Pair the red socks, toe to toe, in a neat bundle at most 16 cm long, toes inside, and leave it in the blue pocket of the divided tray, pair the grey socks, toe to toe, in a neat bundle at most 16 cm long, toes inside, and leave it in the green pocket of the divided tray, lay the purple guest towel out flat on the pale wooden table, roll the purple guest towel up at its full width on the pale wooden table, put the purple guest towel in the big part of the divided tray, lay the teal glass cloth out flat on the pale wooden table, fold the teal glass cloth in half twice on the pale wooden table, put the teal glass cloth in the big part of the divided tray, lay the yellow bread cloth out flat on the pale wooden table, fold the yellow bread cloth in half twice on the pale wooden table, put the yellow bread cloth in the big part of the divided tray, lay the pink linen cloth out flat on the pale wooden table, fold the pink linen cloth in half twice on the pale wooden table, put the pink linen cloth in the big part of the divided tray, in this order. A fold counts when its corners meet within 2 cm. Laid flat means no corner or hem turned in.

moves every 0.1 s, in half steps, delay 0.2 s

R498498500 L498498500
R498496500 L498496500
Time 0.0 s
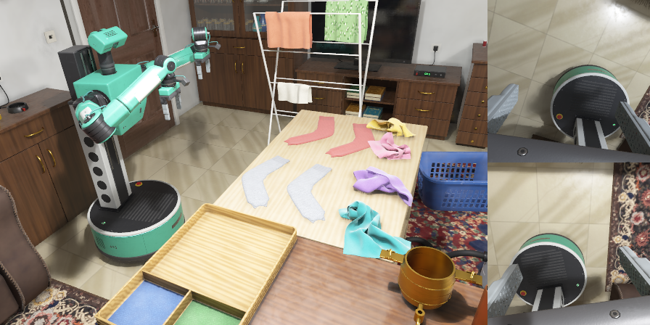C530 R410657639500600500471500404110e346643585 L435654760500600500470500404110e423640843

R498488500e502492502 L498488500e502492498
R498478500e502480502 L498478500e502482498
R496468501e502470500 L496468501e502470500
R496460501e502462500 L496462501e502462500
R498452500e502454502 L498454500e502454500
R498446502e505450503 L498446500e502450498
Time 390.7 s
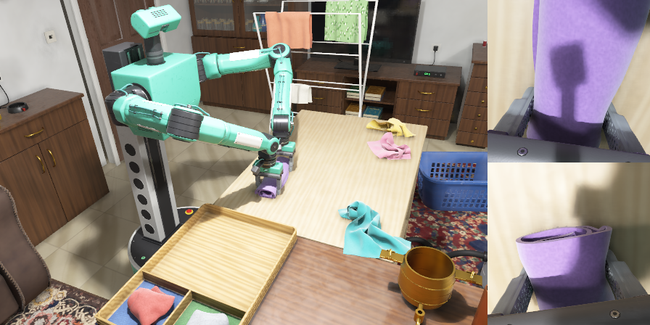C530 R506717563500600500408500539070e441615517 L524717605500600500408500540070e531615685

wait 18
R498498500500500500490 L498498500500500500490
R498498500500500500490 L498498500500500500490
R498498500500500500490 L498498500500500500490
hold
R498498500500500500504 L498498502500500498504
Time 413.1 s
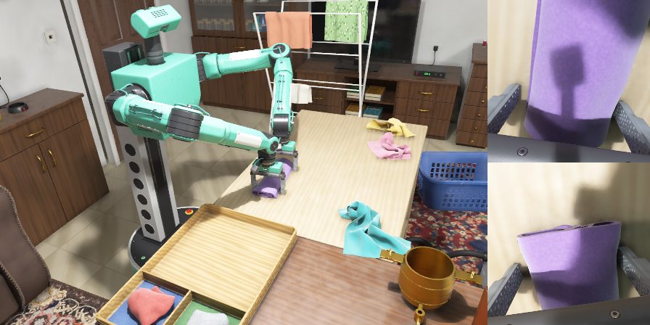C530 R506716564500600500408500539108e441614517 L524716605499600499408500539108e531615686

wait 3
R500498500500500500497 L498500500500500500497
R500498500500500500496 L498502500500500500496
R498498500
R498498500500500500497 L498498500500500500497
R498498500
R498498500500500500497 L498498500500500498497
hold
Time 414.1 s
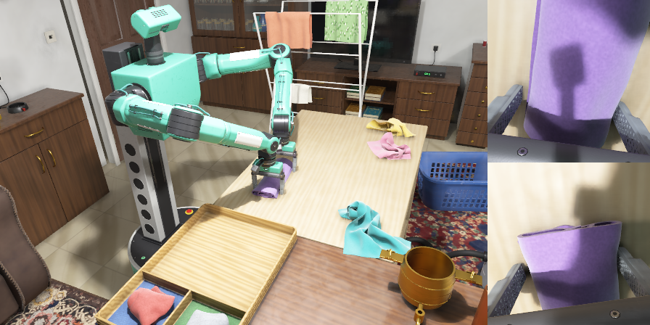C530 R506716564500600500408500539101e441614517 L524717605499600499408499539101e531615686

R498498500500500498497 L498498502500500500497
hold
R498498500500500500497 L498498500500500500497
hold
R498498502500500500497 L498498500500500500497
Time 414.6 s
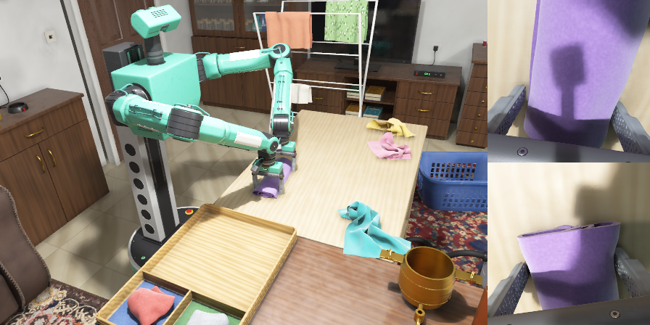C530 R506716564501600500408501539092e441614516 L524717605500600499408500539092e531615686

hold
R498498500500500500497 L498498502500500500497
hold
R498500500500500500497 L498498500500500500497
hold
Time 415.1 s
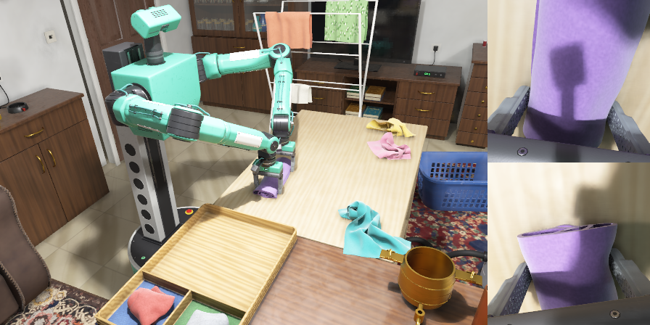C530 R506716564500600500408500539086e441614516 L524717605499600499408500539086e531615686

R498498500500500500497 L498498500500500500497
hold
R498498500500500500497 L498498500500500500497
hold
R498498500500500500497 L498498500500500500497
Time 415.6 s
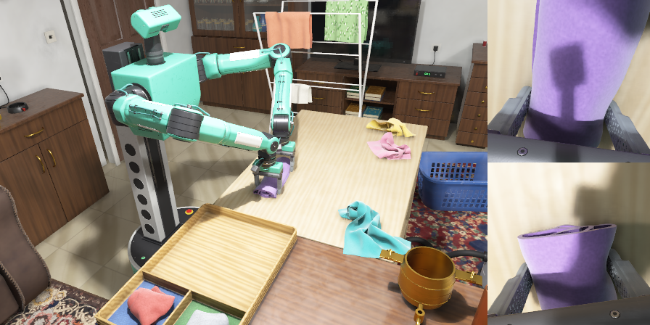C530 R506716564500600500408500539078e441615516 L524717605499600499408500539077e531615686

hold
R498498500500500500497 L498498500500500498497
hold
R498498502500500498497 L498498500500500500497
hold
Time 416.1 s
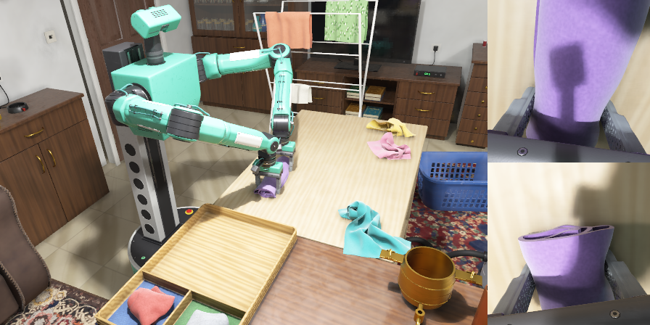C530 R506716564500600500408500539072e441615516 L524717605500600499408500539071e531615686

R498498500500500500497
hold
hold
hold
R498498500500500500497 L498498502500500500497
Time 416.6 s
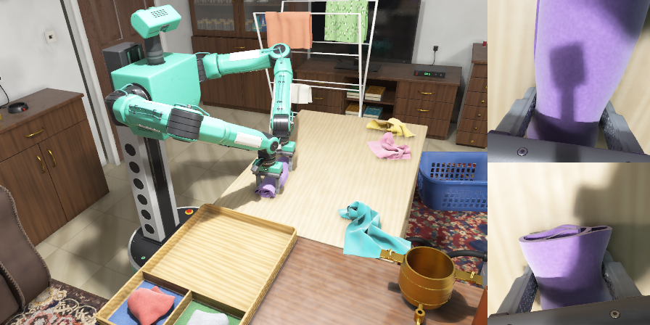C530 R506716564500600500408500539066e441615516 L524717605500600499408500539068e531615686

R498498500500500500509 L498498502500500500509
R498498500500500500497 L498498500500500500497
hold
L498500500500500500497
R498498500500500500497
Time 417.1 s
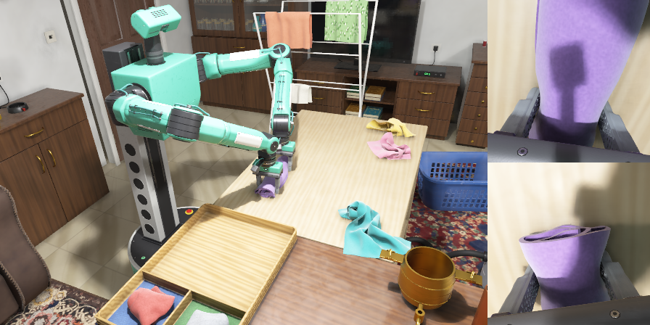C530 R506716564500600500408500539060e441615516 L524717605499600499408500539062e531615686

L498498502500500500497
R498498500500500500497
L498498500500500500497
hold
hold
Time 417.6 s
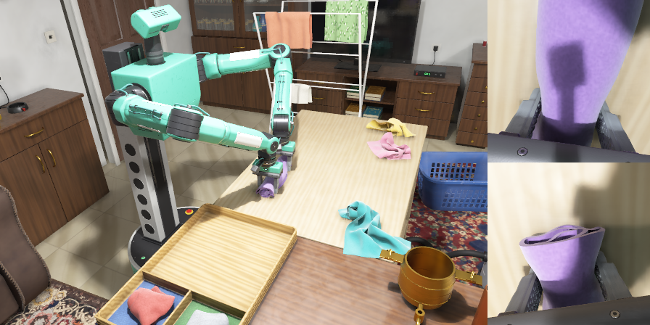C530 R506716564500600500408500539054e441615516 L524717605499600499408500539053e531615686

hold
R498498502500500498497 L498498500500500498497
R498498502500500498509 L498498500500500498509
R498498500498500500497 L498498500500500500497
hold
R498498500500500500497 L500498502500500500497
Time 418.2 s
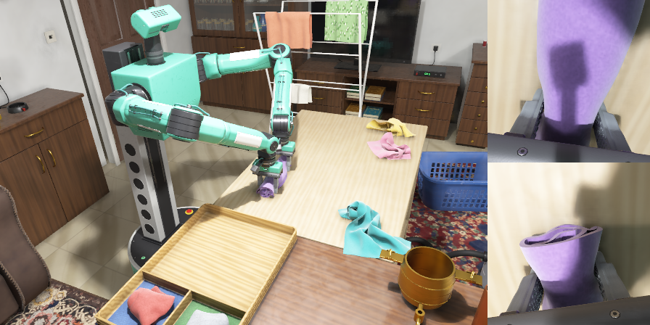C530 R506716564501600500408501539053e441614516 L524717605500600499408500539051e531615686

hold
R498498500500500500497 L498498500500500500497
hold
R500500502500500500497 L498498500500500500497
hold
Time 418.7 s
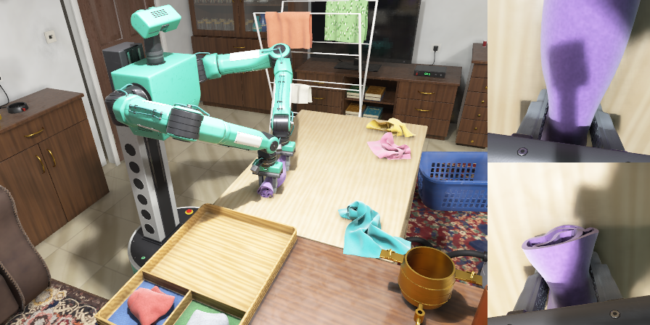C530 R506716564500600500408500539042e441614517 L524717605499600499408500539042e531615686

R498498500
hold
R498498500500500500497 L498500500500500500497
R498498500500500500509 L498500500500500500509
R498498500500500500497 L498498502500500500497
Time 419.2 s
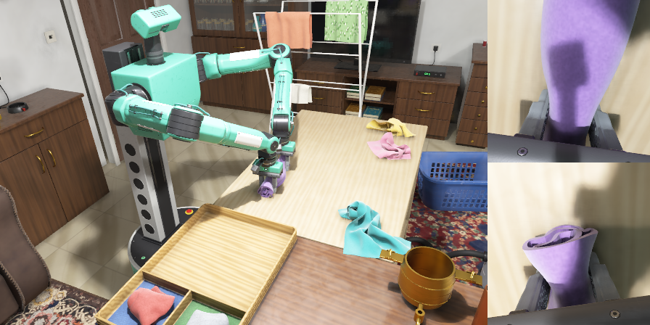C530 R506716564500600500408500539037e441615517 L524717605499600499408500539036e531615686

hold
L498498500500500500497
R498500500500500500497
hold
hold
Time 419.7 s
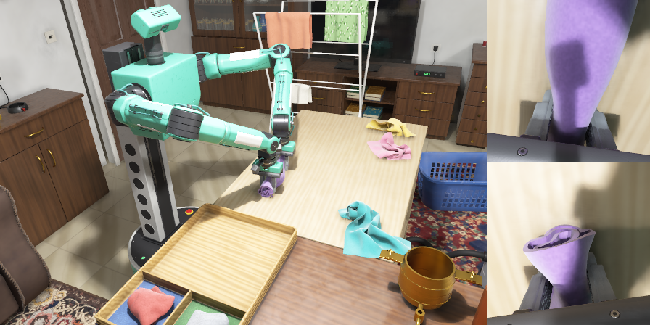C530 R506716564500600500408500539032e441615517 L524717605499600499408500539032e531615686

hold
hold
hold
hold
R498498500
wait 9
R498490500 L500492502
R498482500 L500482502
R500470500 L500470502
R498462500 L498462502
R498458500 L498458502e497476505
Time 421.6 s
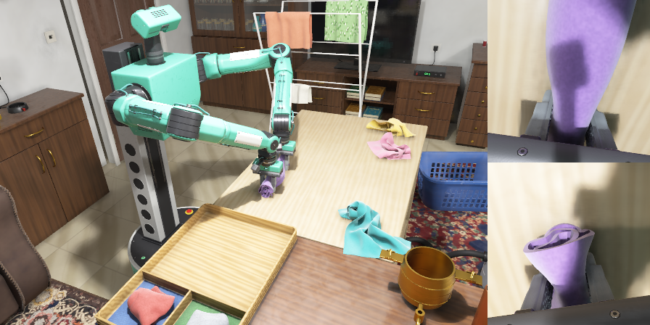C530 R506714564500600500408500539032e440613516 L524715605499600499408499539032e531614687

R500456500 L498456502
R502454500500504500500 L502454500500504500500
R503452495500508500500 L507454496500508500500
R509448492500510498500e495472503 L520452488502512498500
R514448489500510498500 L531450481502512498500
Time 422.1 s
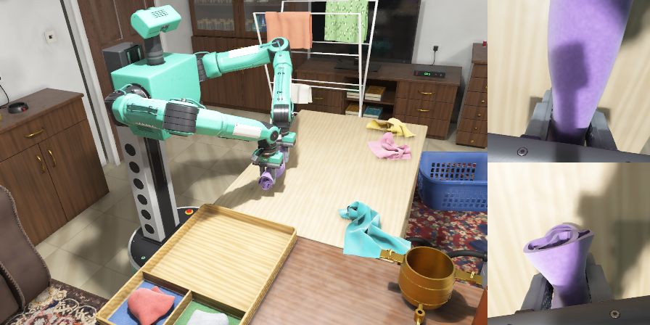C530 R506703564500600500409500541032e438607515 L525704605499600499409500540032e531608689

R514454489498508500500 L529456482500510500500
R510466490498506500497 L522468487500508500500e498488490
R505482495500504500496 L511482494
L503492497
R496500501
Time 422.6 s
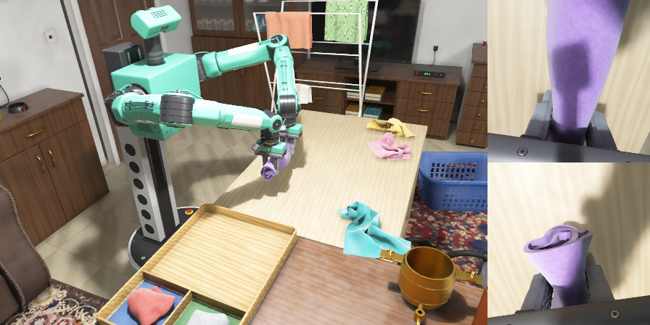C530 R510692562501600499412501547029e437601516 L531694601500600500413500549031e530604688

hold
hold
hold
B500498500
B502490500
B504480500
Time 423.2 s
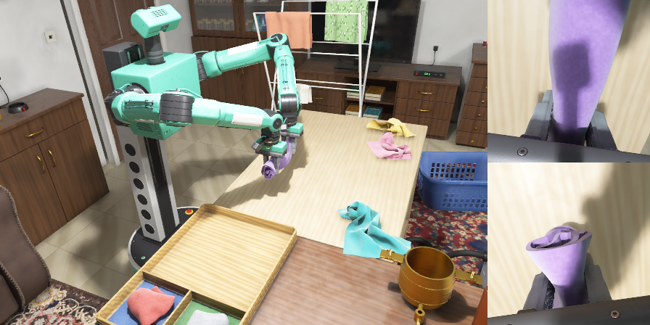C530 R510692562500600500412500548029e437601516 L532693601500600500413500548031e530604687

B507468500
B509459500
B510450500
B511443500
B513437500
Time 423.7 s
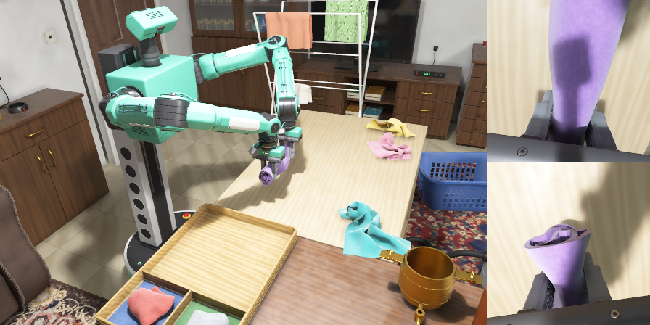C530 R505692547500600500412500548029e431602499 L527693587500600500413500548031e524604670

B514433500
B514432500
B513428498
R493512475 B514430501
B513435499
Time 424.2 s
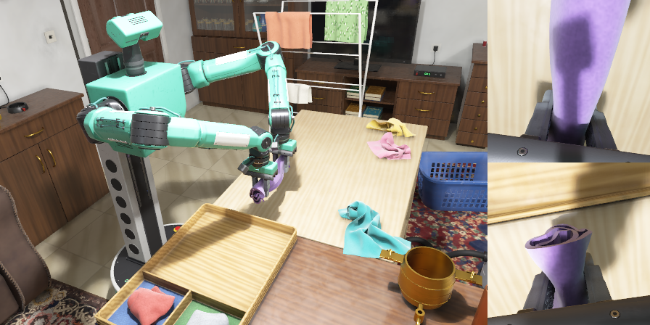C530 R497691519500600498412501547029e420602465 L519693558499600498412500548031e514604636

B512441499
B510450501
B509459501
B507469501
B505479500
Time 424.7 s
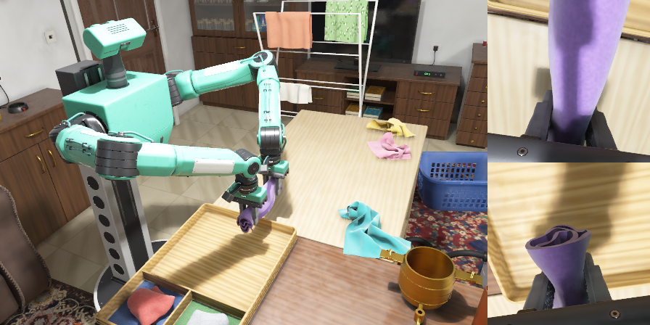C530 R485692485501600500412501548029e410602435 L507693524500600500412500548031e505604606

B502489500
hold
hold
hold
hold
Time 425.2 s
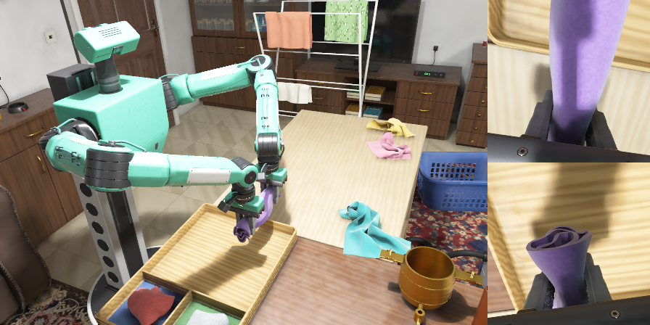C530 R483692478500600500412501548029e408602429 L505693517500600500412500548031e503604600

hold
hold
hold
R491500477 L493500479
R487502450 L490502451
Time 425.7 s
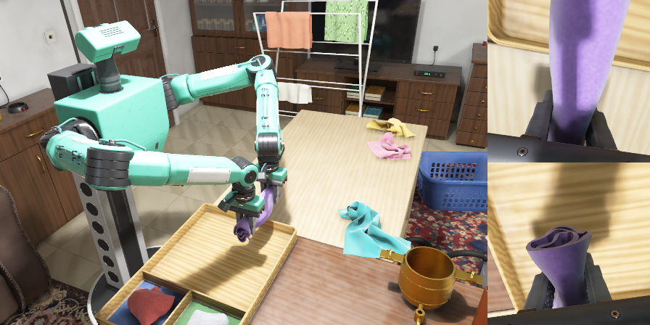C530 R483692478500600500412500548029e408602429 L505693517500600500412500548031e503604600

R482508418 L483506420
R481512402 L481508404e491520437
R479510402 L481506402e486520433
R479506410 L485504409e484520442
R482506426 L488506425e486522456
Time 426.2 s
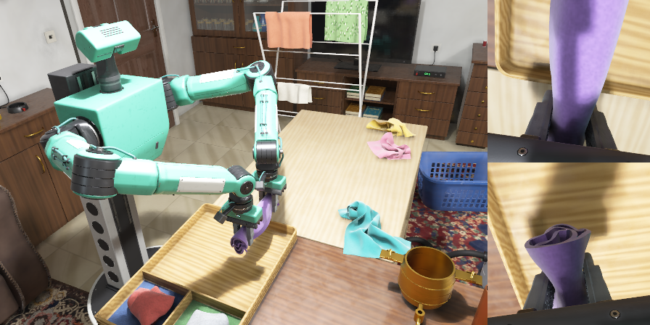C530 R480693461500600500412500548029e398604421 L502694500500600500412500548031e499607582

R489508439 L491506439e489518470
R495512456 L493508457e497518484
R496516472 L496512472e502514498
R497520486 L501518485
R498528492 L503524493
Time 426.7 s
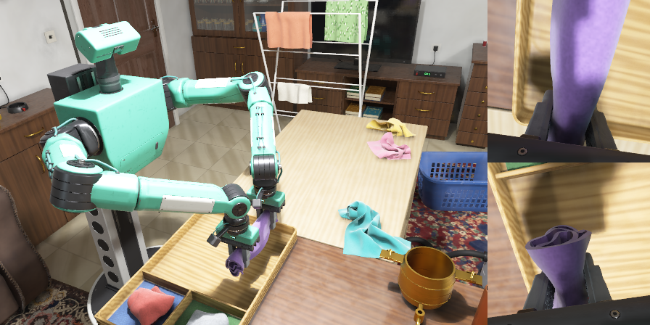C530 R478695445500600500412500548029e392607417 L500695484500600500412500548031e494612568

R500532492 L503532495
R500538492 L501540496
R501546494 L499548496
R501548494 L499548496
R499542496 L500542500e509522514
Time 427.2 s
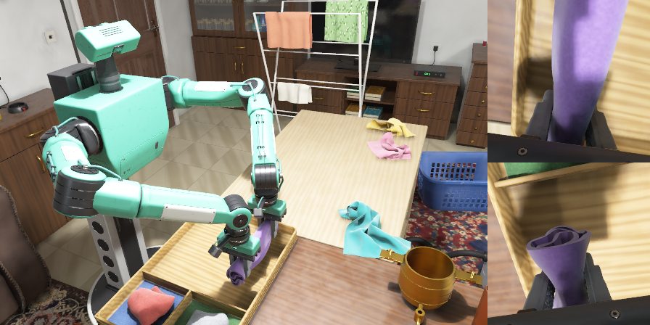C530 R478703443500600500412500548029e394612417 L500703482500600500413500548031e494618566

R497530497 L502530500e510516516
R495516497 L500516500e510508516
hold
L498502500
hold
